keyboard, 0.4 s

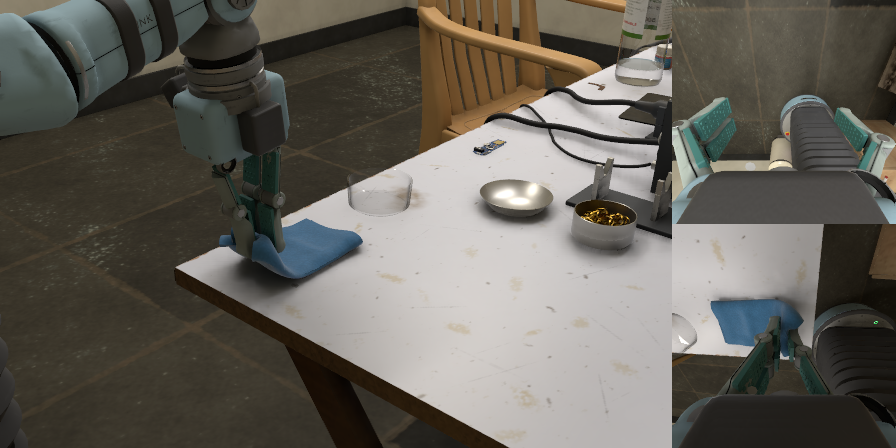R -73 348 664, 10 99 9, -69 14 -71, 8. L -354 145 1204, 0 100 0, 74 0 -67, 120. Camera 395, 0 45 89, 100 0 0

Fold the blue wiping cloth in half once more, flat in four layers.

R> d23 r32 w23 k3 j3 x3
